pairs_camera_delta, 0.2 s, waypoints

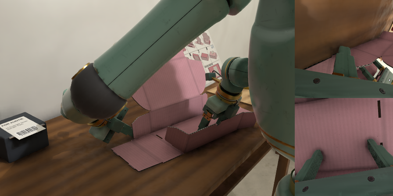R 194 89 950, -24 76 60, 74 -26 63, 89. L -48 101 913, 61 41 68, 50 -86 7, 0. Base. Camera 463, 0 -92 -38

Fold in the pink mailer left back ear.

R: position x=+2 y=+11 z=+5 rotation rx=-0.4 ry=+0.8 rz=-0.2 | L: position x=+5 y=+4 z=-8 rotation rx=-0.1 ry=+0.1 rz=-0.1 grip=+1 | base forward=+0 left=+0 turn_left=+0.0
